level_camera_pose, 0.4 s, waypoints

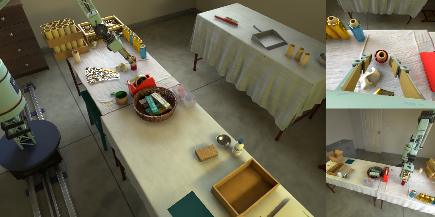R -235 973 1436, 49 85 19, 36 0 -93, 72. Base. Camera 1055, 0 72 69, 100 -1 0
R441743609549585519536500407072 B500500500

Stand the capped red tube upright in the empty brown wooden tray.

R441743609549585519536500407044
